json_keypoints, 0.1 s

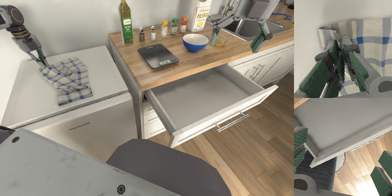R 567 -98 350, 0 0 -100, 0 -100 0, 112. L 467 786 145, 0 0 -100, 97 -25 0, 7. Camera 99 30 553, 61 22 -76, 34 -94 0
{"right": {"points": [567.7, -97.4, 469.6, 567.5, -31.8, 349.5, 567.5, -163.7, 349.8]}, "left": {"points": [466.6, 785.5, 265.3, 479.9, 782.5, 145.3, 453.6, 789.4, 145.3]}}

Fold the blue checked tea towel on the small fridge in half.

{"right": {"points": [567.3, -97.9, 469.8, 567.2, -32.0, 349.7, 567.2, -164.0, 349.9]}, "left": {"points": [466.6, 784.1, 267.9, 478.7, 781.4, 147.9, 454.7, 787.7, 147.9]}}
